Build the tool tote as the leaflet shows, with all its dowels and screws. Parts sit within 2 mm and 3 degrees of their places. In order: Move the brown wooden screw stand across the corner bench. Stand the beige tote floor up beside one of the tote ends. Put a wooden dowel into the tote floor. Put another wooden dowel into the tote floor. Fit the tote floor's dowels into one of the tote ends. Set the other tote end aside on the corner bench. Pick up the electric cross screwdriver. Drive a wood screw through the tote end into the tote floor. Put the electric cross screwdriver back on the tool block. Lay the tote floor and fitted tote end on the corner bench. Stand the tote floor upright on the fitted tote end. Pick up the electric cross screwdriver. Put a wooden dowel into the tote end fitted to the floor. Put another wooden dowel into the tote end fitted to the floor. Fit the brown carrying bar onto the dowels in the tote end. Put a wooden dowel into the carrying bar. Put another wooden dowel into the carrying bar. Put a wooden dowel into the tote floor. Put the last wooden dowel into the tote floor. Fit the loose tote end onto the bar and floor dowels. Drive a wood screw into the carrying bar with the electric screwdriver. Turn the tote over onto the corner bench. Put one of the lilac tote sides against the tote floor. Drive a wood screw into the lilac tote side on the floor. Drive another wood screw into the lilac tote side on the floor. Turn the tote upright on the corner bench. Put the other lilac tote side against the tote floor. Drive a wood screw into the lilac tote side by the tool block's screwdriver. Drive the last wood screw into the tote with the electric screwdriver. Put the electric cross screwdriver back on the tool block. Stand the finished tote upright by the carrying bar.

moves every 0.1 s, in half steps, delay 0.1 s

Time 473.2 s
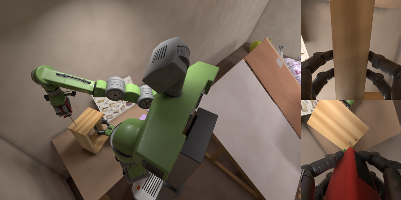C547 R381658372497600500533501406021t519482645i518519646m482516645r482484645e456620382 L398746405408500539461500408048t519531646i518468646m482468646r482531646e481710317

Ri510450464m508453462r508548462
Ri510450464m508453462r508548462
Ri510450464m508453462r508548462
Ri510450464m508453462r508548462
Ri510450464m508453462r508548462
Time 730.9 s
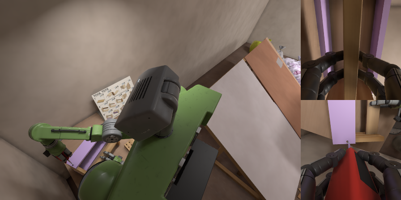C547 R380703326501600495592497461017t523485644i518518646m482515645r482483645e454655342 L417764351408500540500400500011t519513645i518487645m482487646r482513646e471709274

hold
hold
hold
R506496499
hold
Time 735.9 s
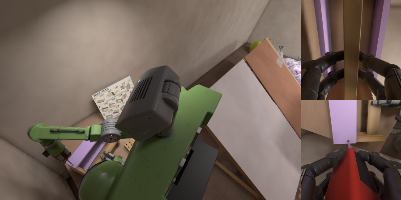C547 R378704326501600495592497461017t523485644i518518646m482515645r482483645e453654341 L417764351408500540500400500011t519513645i518487645m482487646r482513646e471709274

hold
hold
R502504502
hold
R502504504
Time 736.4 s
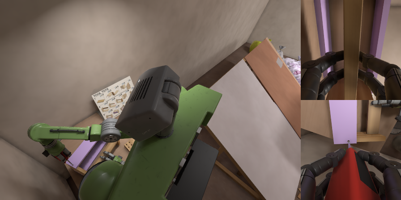C547 R378704326501600495592497461017t523485644i518518646m482515645r482483645e452654342 L417764351408500540500400500011t518513646i518487645m482487646r482513646e471709274

hold
R502506502
R502508502
R504510500
R504508500
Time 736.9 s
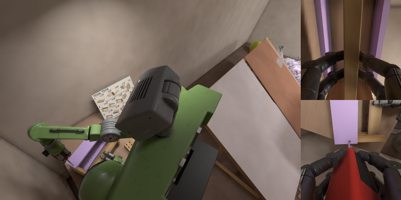C547 R378704326501600495592497461017t523485644i518518646m482515645r482483645e452654342 L417764351408500540500400500011t518513645i518487645m482487646r482513646e471709274

R506510501
R506510503
R506512503
hold
R506514503
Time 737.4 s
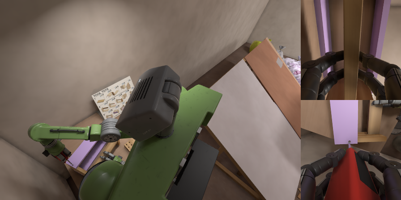C547 R378704326501600495592497461017t523485644i518518646m482515645r482483645e452655342 L417764351408500540500400500011t518513646i518487645m482487646r482513646e471709274

hold
hold
hold
hold
R504512500
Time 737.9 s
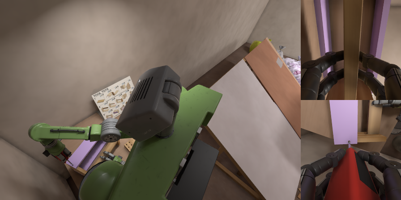C547 R378705326501600494592497461017t523485644i518518646m482515645r482483645e452655342 L417764351408500540500400500011t518513646i518487645m482487646r482513646e471709274

hold
hold
R504512502
hold
hold
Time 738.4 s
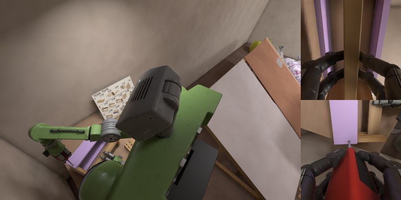C547 R378705326501600494592497461017t523485644i518518646m482515645r482483645e452655342 L417764351408500540500400500011t518513646i518487645m482487646r482513646e471709274

hold
R504512502
R506514501
hold
R506516501 L502500498
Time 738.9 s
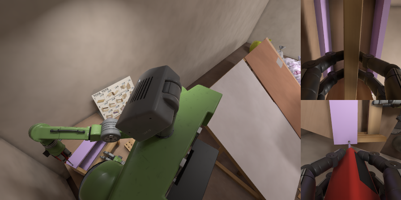C547 R378705326501600494592497461017t523485644i518518646m482515645r482483645e452655342 L417764351408500540500400500011t518513645i518487645m482487646r482513646e471709274

R506518503
R506520503
hold
hold
R504520500
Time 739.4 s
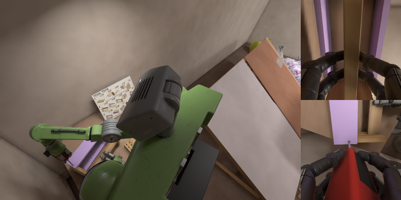C547 R378705326501600494592497462017t523485644i518518646m482515645r482483645e452656342 L417764351408500540500400500011t518513645i518487645m482487646r482513646e471709274

hold
R506520501
hold
hold
R504520502
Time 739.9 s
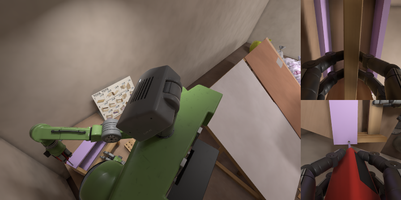C547 R378706326501600494592497462017t523485644i518518646m482515645r482483645e453656342 L417764351408500540500400500011t518513645i518487645m482487646r482513646e471709274

hold
hold
R506520503
hold
hold
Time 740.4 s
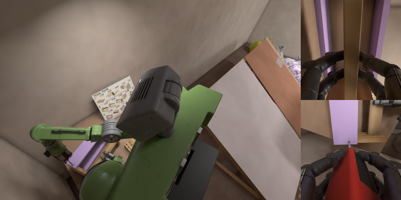C547 R378706326501600494592497462017t523485644i518518646m482515645r482483645e453656342 L417764351408500540500400500011t518513645i518487645m482487646r482513646e471709274

hold
R506520501
hold
hold
hold
